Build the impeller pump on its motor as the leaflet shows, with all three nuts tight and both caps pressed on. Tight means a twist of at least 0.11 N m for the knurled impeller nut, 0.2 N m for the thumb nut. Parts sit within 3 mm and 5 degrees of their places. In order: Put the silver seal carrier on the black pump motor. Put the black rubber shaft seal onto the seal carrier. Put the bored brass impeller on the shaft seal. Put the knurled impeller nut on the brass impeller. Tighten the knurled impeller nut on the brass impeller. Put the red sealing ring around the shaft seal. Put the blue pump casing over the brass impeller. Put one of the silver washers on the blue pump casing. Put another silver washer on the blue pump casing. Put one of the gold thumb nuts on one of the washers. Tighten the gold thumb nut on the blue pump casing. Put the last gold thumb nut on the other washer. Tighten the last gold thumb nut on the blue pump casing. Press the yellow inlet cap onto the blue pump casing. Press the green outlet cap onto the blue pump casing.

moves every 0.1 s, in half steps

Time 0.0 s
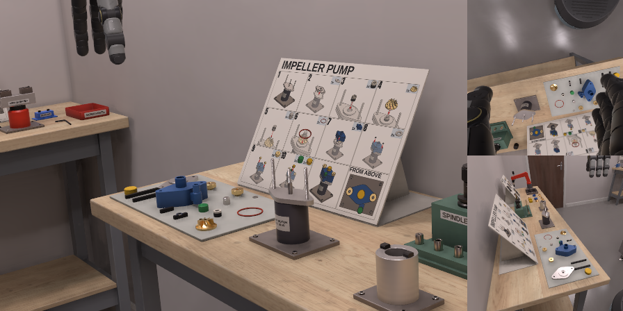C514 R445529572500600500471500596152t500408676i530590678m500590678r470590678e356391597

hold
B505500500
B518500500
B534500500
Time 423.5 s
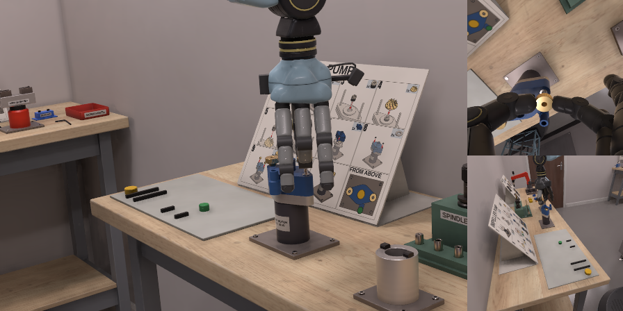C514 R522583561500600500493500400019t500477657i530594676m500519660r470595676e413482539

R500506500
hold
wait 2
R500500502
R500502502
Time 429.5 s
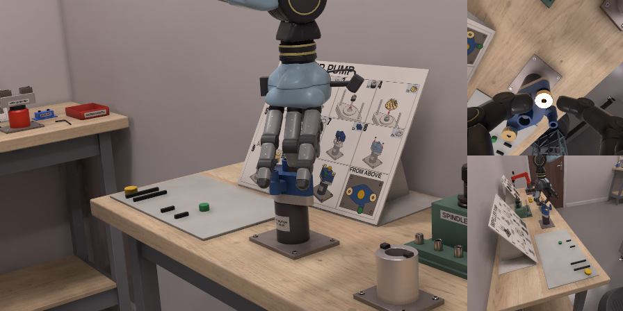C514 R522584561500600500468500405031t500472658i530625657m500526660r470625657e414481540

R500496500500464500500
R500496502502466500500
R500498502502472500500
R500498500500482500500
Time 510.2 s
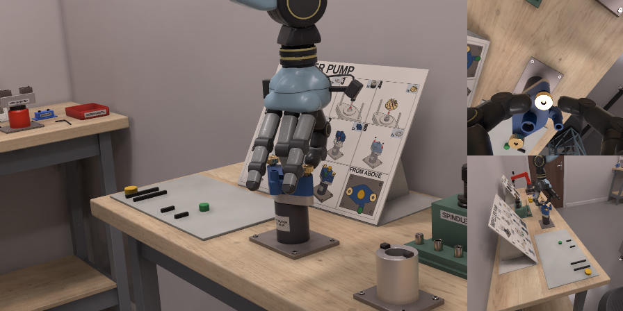C514 R522586561500600500453500412034t500470657i530624657m500527660r470625657e417472545

R500502502500466500500
R500502502500466500500
R500502502500466500500
R500502500500466500500
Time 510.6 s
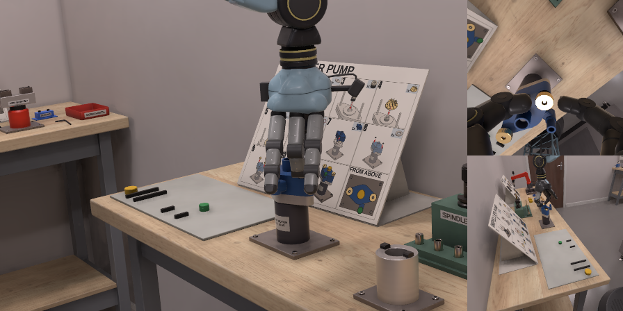C514 R522586561500600500476500403034t500470657i530624657m500527660r470625657e416474544

R502502500500472500500
R500502500500480500500
R500500500500488500500
hold
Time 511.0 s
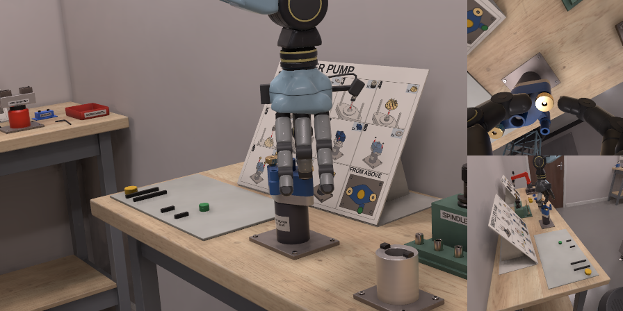C514 R522587561500600500492500400034t500470657i530624657m500527660r470625657e416475544

R500500500
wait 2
Rt500504500m500496500
Rt500505500m500495500
hold
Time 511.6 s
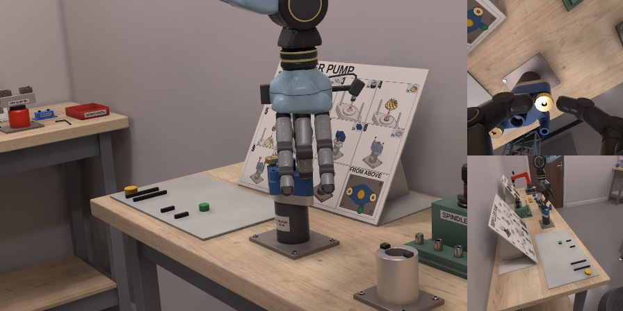C514 R522587561500600500493500400029t500472657i530624657m500524660r470625657e416475544

Rt500503500m500495500
Rt500503500m500495500
Rm500495500
Rt500499500m500499500
Rt500504497i500497503m500491495r500496503
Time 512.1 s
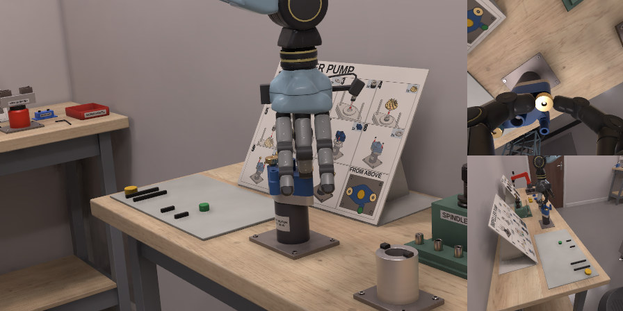C514 R522587561500600500493500400022t500475658i530624657m500520660r470625657e416475544

Rt500510495i500493506m500482490r500493506
Rt500514493i500493506m500477486r500493506
Ri500492506m500479488r500492506
Rt500515493i500492506m500477487r500492506
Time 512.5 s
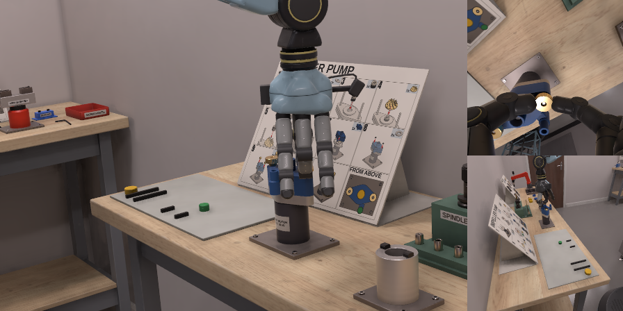C514 R522587561500600500493500400018t500477657i530617663m500518659r470617663e416476544

Ri500492506r500492506
Ri500492505r500492505
Rt500514493i500492505r500492505
R500498500500508500500i500492505r500492505
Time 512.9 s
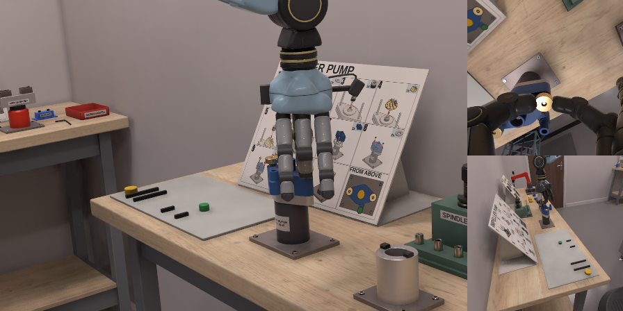C514 R522587561500600500493500400018t500477657i530607670m500518659r470607670e416475544

R500498500500520500500i500492505r500492505
R500498500500534500500r500493504
R500498500500544500500
R502498500500550500500
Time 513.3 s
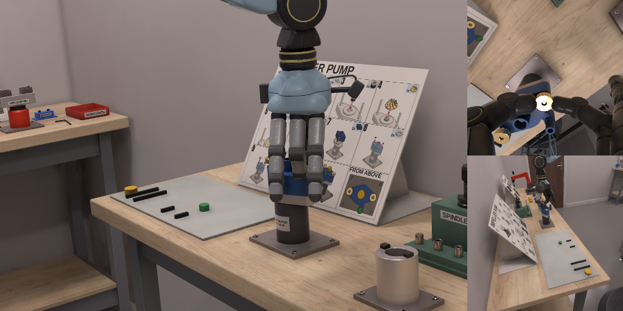C514 R522587561500600500471500404017t500477657i530599675m500518659r470599675e416474544

R502498500500552500500
R502498500500544500500
R502500498500532500500
R502500498500518500500
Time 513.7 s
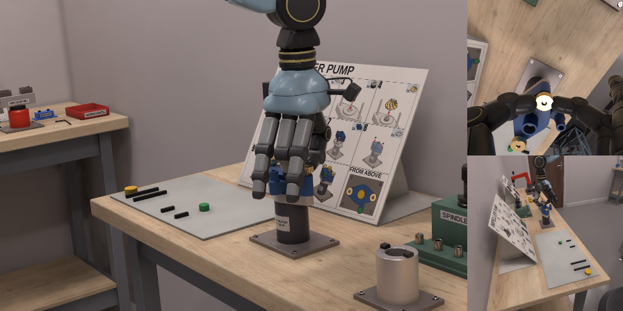C514 R522587561500600500444500417017t500477657i530599675m500518659r470598675e417472546

R502498498500508500500
hold
hold
R502498498500514500500
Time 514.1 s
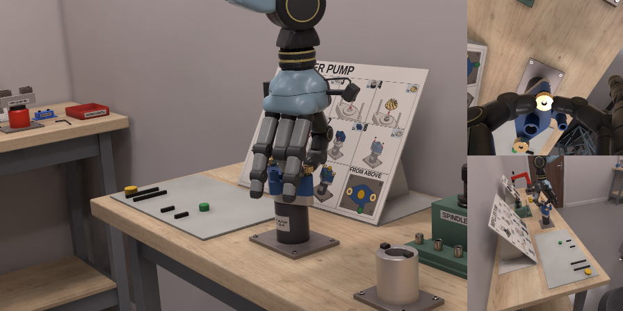C514 R522587561500600500441500419017t500477657i530599675m500518659r470598675e417471546

R502498498500526500500
R502498498500538500500
R502498498500546500500
R502498496500550500500
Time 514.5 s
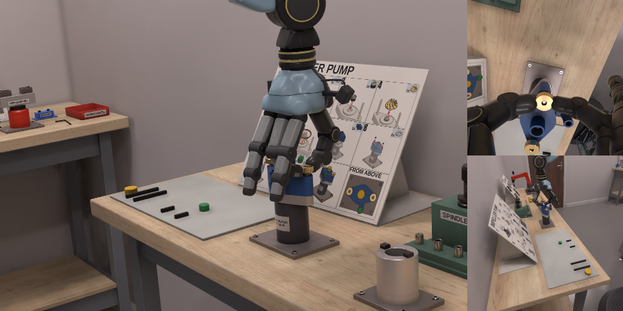C514 R522587561500600500424500435017t500477657i530599675m500518659r470598675e417470547

R502498498500550500500
R500498498500540500500e505484514
R500498498500526500500
R500498498500514500500
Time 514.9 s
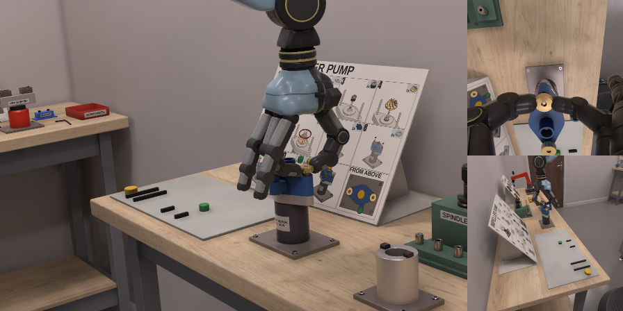C514 R522587561500600500409500459017t500477657i530599675m500518659r470598675e419467549

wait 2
Rt500511495m500483492r500499500
Rt500504498m500493497
Rt500499500m500499500r500501500
Rm500500499r500501500
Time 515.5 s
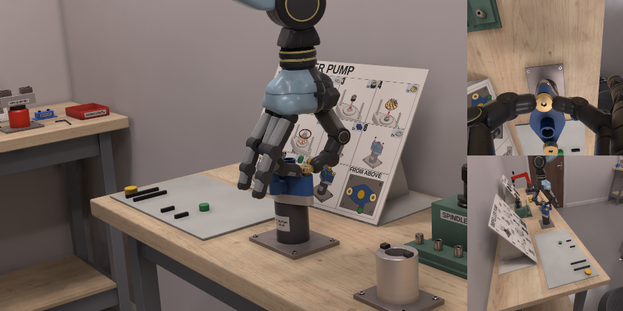C514 R522587561500600500408500461020t500476658i530599675m500519660r470598675e419467550

Rm500500499
Rt500500499m500500499
Rt500497500m500502500
Rt500493501i500508495m500508500r500509495
Rt500493501i500514491m500509500r500515491
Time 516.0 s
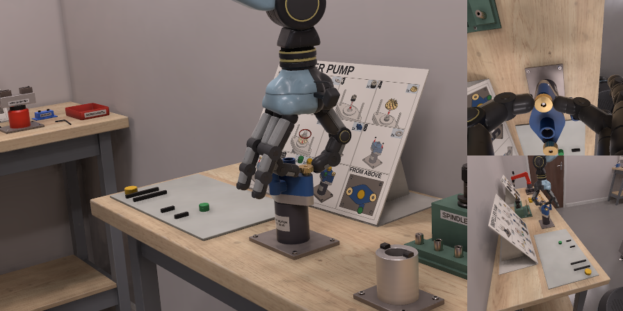C514 R522587561500600500408500461026t500472658i530601674m500522659r470600674e419467549

Rt500496500i500519487m500506500r500519487
Rt500500499i500515489r500516488
Rt500501500i500511491m500500501r500511491
R500500502500496500500i500507494r500507494
